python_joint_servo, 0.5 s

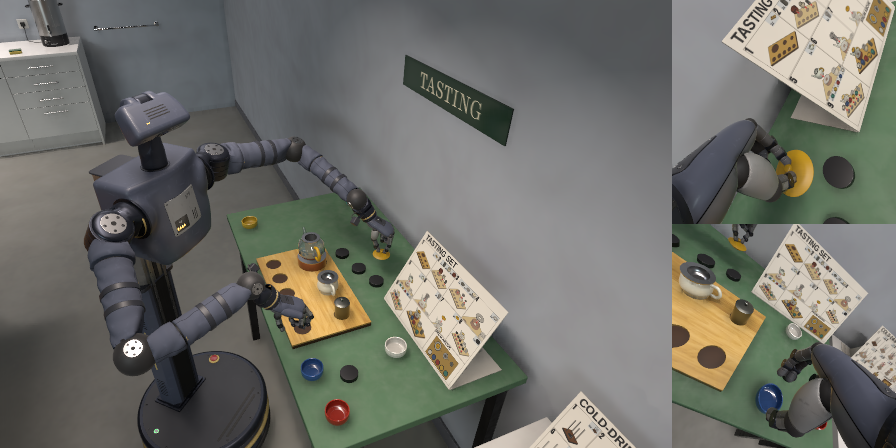R joints 56 40 -69 113 48 -64 30, 502 -66 174, 0 0 -100, 77 64 0, 44, tips 15 17 124, 24 76 125, 6 76 125, -10 40 66, -21 39 59. L joints 72 64 -94 82 59 -38 42, 611 439 127, 0 0 -100, -99 -13 0, 2, tips 15 -34 124, 16 -57 125, 6 -45 63, -10 -43 56, -22 -42 51. Torso joints 782. Base. Camera 994 -901 1186, -32 76 -56, 92 39 0
right.servo_j([0.974, 0.695, -1.212, 1.969, 0.837, -1.119, 0.517])
right.gripper.move(0.044)
right.move_thumb(0.015, 0.017, 0.124)
right.move_index(0.024, 0.076, 0.125)
right.move_middle(0.006, 0.076, 0.125)
right.move_ring(-0.010, 0.040, 0.066)
right.move_little(-0.021, 0.039, 0.059)
left.servo_j([1.262, 1.120, -1.635, 1.425, 1.037, -0.665, 0.731])
left.gripper.move(0.002)
left.move_thumb(0.015, -0.034, 0.124)
left.move_index(0.016, -0.057, 0.125)
left.move_middle(0.006, -0.045, 0.063)
left.move_ring(-0.010, -0.043, 0.056)
left.move_little(-0.022, -0.042, 0.051)
torso.move(0.782)
base.move(0.000, 0.000, 0.000)

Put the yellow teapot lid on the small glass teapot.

right.servo_j([0.974, 0.696, -1.212, 1.970, 0.836, -1.120, 0.518])
left.servo_j([1.265, 1.471, -1.612, 1.878, 1.170, -0.640, 0.430])
left.gripper.move(0.000)
left.move_thumb(0.016, -0.047, 0.120)
left.move_index(0.018, -0.045, 0.121)
left.move_middle(0.006, -0.044, 0.063)
